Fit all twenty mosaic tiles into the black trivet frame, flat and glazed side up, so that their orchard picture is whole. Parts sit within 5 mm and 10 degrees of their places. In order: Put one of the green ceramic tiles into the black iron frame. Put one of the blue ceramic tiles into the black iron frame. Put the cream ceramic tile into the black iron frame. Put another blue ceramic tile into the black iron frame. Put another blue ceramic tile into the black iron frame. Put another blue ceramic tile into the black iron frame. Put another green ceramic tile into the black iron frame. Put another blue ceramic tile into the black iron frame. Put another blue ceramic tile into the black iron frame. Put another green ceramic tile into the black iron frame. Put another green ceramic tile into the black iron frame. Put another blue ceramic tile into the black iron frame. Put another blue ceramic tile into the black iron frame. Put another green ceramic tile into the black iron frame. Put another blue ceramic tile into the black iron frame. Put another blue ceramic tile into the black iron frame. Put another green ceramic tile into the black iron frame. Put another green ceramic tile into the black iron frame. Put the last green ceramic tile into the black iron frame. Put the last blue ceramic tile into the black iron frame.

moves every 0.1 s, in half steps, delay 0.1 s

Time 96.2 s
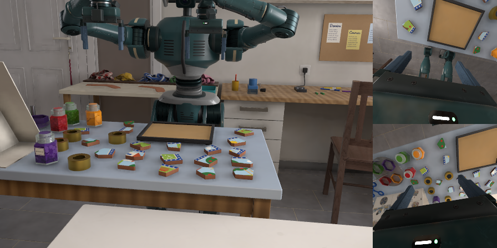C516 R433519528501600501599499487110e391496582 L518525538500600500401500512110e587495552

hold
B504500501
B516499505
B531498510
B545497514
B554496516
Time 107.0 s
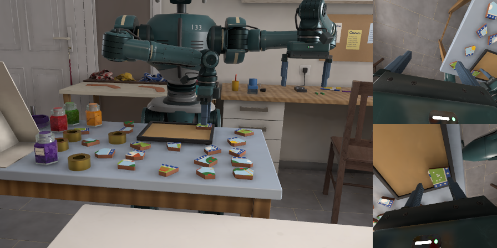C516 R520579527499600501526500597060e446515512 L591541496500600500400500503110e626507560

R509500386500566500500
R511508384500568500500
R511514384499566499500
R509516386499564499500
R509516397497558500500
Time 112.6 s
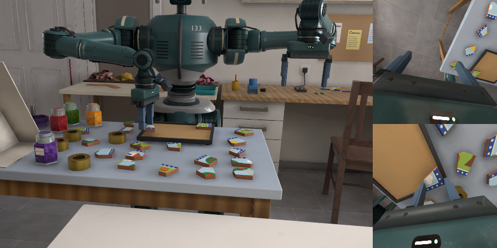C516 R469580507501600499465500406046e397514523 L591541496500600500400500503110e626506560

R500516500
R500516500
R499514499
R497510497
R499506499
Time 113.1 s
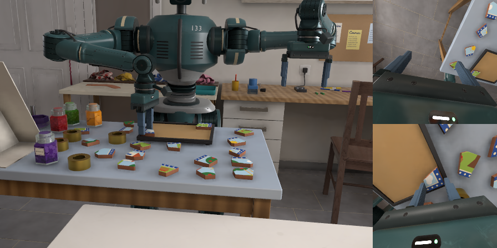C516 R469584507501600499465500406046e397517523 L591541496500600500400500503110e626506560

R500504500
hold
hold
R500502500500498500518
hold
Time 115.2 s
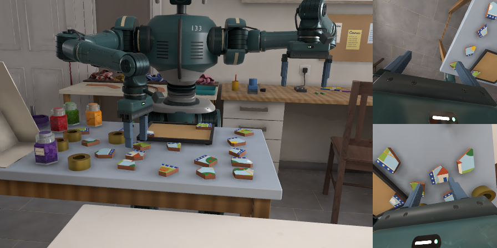C516 R466581468501600500459500409064e409516517 L591541496500600500400500503110e626506560

R500504489
hold
hold
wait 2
R500506500
R500514500
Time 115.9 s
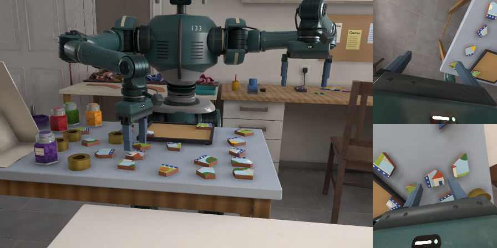C516 R466582466501600499458500409064e411517516 L591541496500600500400500503110e626506560

R501522501500502500500
R501526501
R501522501
R500514500
R500506500
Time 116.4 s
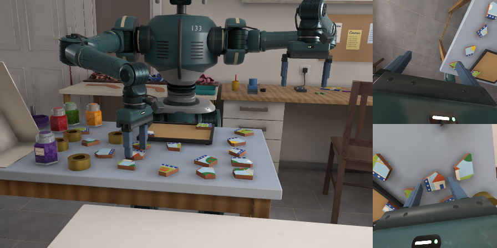C516 R467587466501600499458500409064e412519516 L591541496500600500400500503110e626506560

hold
hold
R500500500500500500482
hold
hold
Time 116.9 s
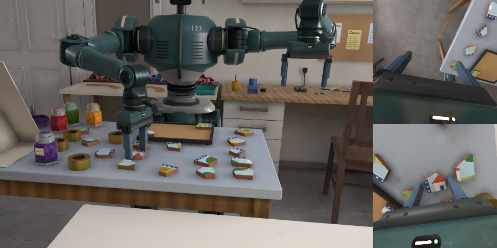C516 R467588466501600499458500409058e412520516 L591541496500600500400500503110e626506560

hold
R500498500
R503486500500500500494
R510470507500506500500
R529452530500520500500
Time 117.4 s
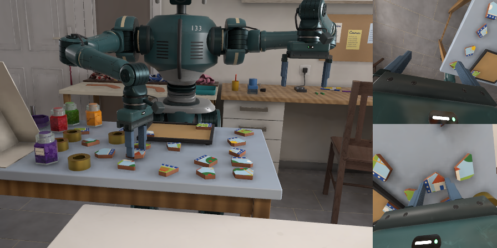C516 R467586466501600499457500410049e412519516 L591541496500600500400500503110e626506560

R551442559500536500500e504466496
R571454579500550500500e511468495
R582476591500560500500
R583496592503562500500
R586502592501564499500
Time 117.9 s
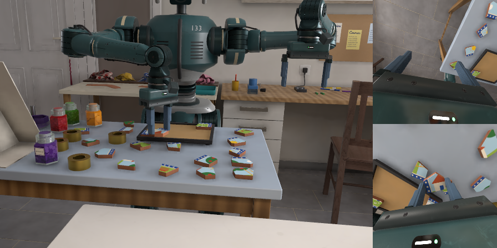C516 R484575485500600498424499435049e414513515 L591541496500600500400500503110e626506560

R584510594500564500500
R586512595500564500500
R583512592501562499500
R580512586501558499500
R566510575500550500500
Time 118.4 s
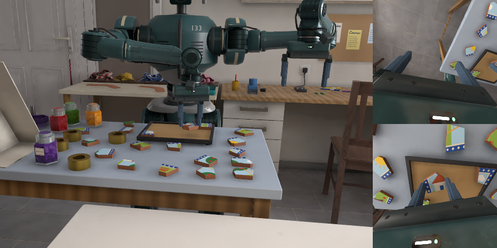C516 R507578510500600499401500487049e430515512 L591541496500600500400500503110e626506560

R551508559500540500500
R529506536501524499500
R514504517501512499500
hold
R501500501
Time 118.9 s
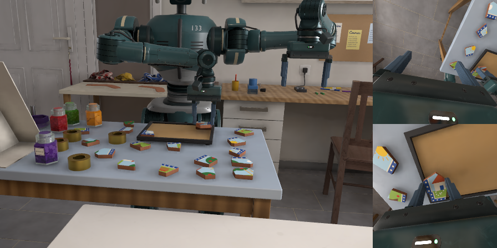C516 R517580521500600499401500513049e443517511 L591541496500600500400500503110e626506560

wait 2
R499502501
R499506501500502500500
R499512501
R500514500
R501516501
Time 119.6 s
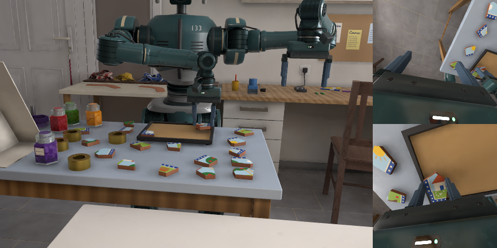C516 R517582522500600499401500514049e443518511 L591541496500600500400500503110e626506560

R501514504
R501512504
R500510503
hold
hold
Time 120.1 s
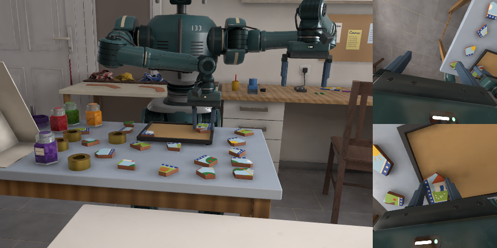C516 R517585522500600499401500514049e443520512 L591541496500600500400500503110e626506560

R500502500500500500517
hold
hold
hold
R500498500
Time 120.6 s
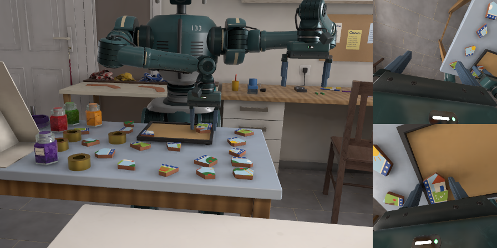C516 R517585522500600499401500514066e443520512 L591541496500600500400500503110e626506560

R496484499
R486470494
R455462479500498500500
R420462460500496500500
R396470447500494500500
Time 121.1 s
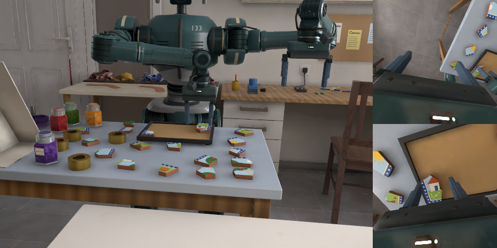C516 R510578519500600499401500513066e438517511 L591541496499600500400499503110e626506560

R388482438501494501500
R388494433501494501500
R391502430
R395508426500496500500
R397514422499494501500
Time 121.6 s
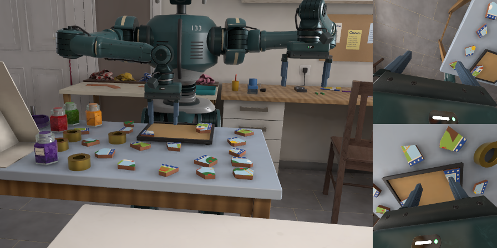C516 R480576502500600499400500508066e410514517 L591541496500600500400500503110e626506560

R400518419499494501500
R404518418500494500500
R408514413500494500500
R415512415499494501500
R429510424499496501500
